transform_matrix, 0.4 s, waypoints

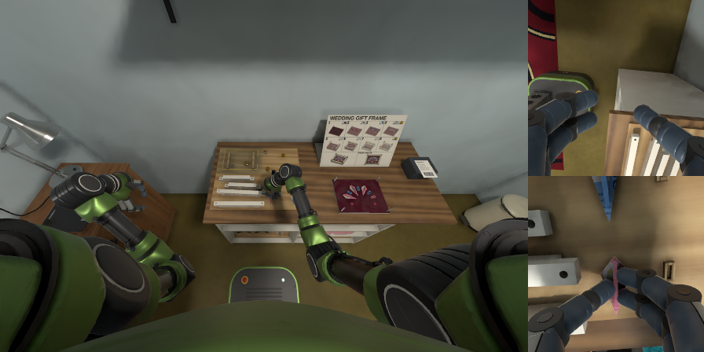R 525 -40 843, 0 0 -100, -1 -100 0, 0, tips 0 -9 145, 12 9 146, -12 7 147. L 401 470 1063, 0 0 -100, 100 0 0, 34, tips 0 26 145, 12 -25 146, -12 -25 146. Base. Head 0 57. Camera 126 1 1685, 53 0 -85, 0 -100 0
right matrix: 1.000 -0.008 0.002 0.525 -0.008 -1.000 -0.004 -0.040 0.002 0.004 -1.000 0.843; gripper: 0.000; thumb: 0.000 -0.009 0.145; index: 0.012 0.009 0.146; middle: -0.012 0.007 0.147
left matrix: -0.004 1.000 0.003 0.401 1.000 0.004 0.002 0.470 0.002 0.003 -1.000 1.063; gripper: 0.034; thumb: 0.000 0.026 0.145; index: 0.012 -0.025 0.146; middle: -0.012 -0.025 0.146
base: 0.000 0.000 0.000
head: -0.002 1.001

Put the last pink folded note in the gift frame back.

right matrix: 0.993 -0.117 0.003 0.525 -0.117 -0.993 -0.005 -0.102 0.003 0.005 -1.000 0.875; thumb: 0.000 -0.002 0.142; index: 0.012 0.003 0.144; middle: -0.012 0.001 0.144
left matrix: -0.004 1.000 0.003 0.401 1.000 0.004 0.003 0.470 0.003 0.003 -1.000 1.063
